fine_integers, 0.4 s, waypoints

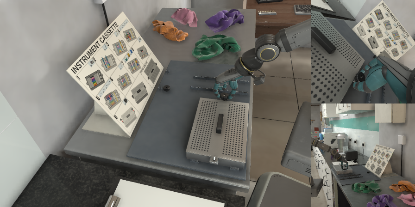R 411 135 62, 0 0 -100, 96 29 0, 17, tips 13 18 105, 13 57 105, 5 38 58. Base. Camera 189 779 642, 48 -57 -67, -82 -56 -11
41129,13534,6215,-18698,-25216,-68,1707,1309,1791,10461,1296,5707,10506,541,3809,5845,0,0,0

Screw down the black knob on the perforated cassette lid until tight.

41126,13532,6219,-18701,-25211,-63,1163,-262,2253,10468,2807,5281,10511,541,3806,5765,6,-2,0
